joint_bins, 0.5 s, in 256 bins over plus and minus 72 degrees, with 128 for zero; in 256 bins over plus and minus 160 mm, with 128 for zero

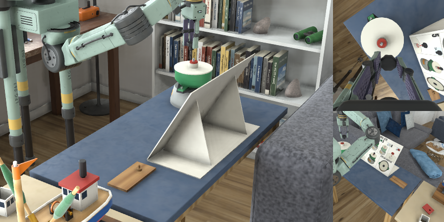R joints 10 115 -71 95 -63 106 -149, 565 318 250, 0 -1 -100, 88 -48 0, 33. Torso joints 568. Base. Camera 1509 -1378 862, -48 77 -42, 85 53 1

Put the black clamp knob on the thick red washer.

122 124 123 128 123 124 123 0 128 128 128 128
